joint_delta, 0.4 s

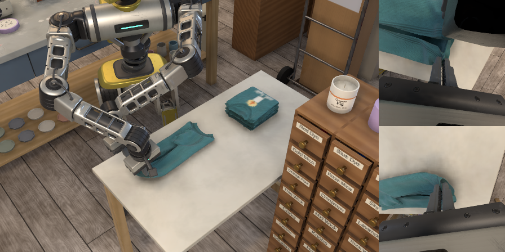R joints 81 16 -102 68 -79 77 24, 475 -55 57, -21 9 -97, 43 -89 -18, 5. L joints 86 -13 -111 70 -91 79 -71, 399 -97 59, 6 16 -98, 43 -90 -12, 4. Torso joints 437. Base. Camera 1393 -138 1139, -70 18 -70, 27 96 -2

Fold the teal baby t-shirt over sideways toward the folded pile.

R557466489547484545594502 L556586530653487475564502 B500500500
